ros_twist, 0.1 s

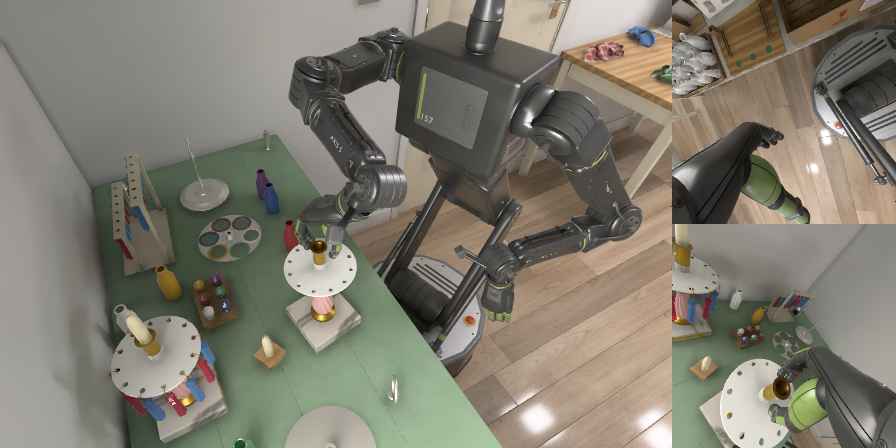R 501 14 1029, 0 -1 -100, 23 -97 1, 39, tips 15 20 124, 24 73 125, 6 75 125, -10 42 59, -22 41 53. L 85 269 698, -78 7 -62, -62 -19 76, 96, tips 15 12 123, 21 -106 124, 4 -106 125, -13 -107 122, -28 -104 102. Base. Camera 830 400 1630, -48 -49 -73, -71 70 -1

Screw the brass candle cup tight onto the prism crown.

right_twist: {linear: {x: 0.000, y: -0.008, z: 0.001}, angular: {x: 0.00, y: 0.00, z: 0.70}}
right_gripper: {position: 0.037}
right_thumb: {thumb_x: 0.000, thumb_y: 0.000, thumb_z: 0.000}
right_index: {index_x: 0.000, index_y: 0.000, index_z: 0.000}
right_middle: {middle_x: 0.001, middle_y: -0.009, middle_z: -0.007}
right_ring: {ring_x: 0.000, ring_y: -0.011, ring_z: 0.001}
right_little: {little_x: 0.006, little_y: -0.019, little_z: 0.018}
left_twist: {linear: {x: 0.000, y: 0.000, z: 0.000}, angular: {x: 0.00, y: 0.00, z: 0.00}}
left_gripper: {position: 0.096}
left_thumb: {thumb_x: 0.000, thumb_y: 0.000, thumb_z: 0.000}
left_index: {index_x: 0.000, index_y: 0.000, index_z: 0.000}
left_middle: {middle_x: 0.000, middle_y: 0.000, middle_z: 0.000}
left_ring: {ring_x: 0.000, ring_y: 0.000, ring_z: 0.000}
left_little: {little_x: 0.000, little_y: 0.000, little_z: 0.000}
cmd_vel: {linear: {x: 0.000, y: 0.000}, angular: {z: 0.00}}
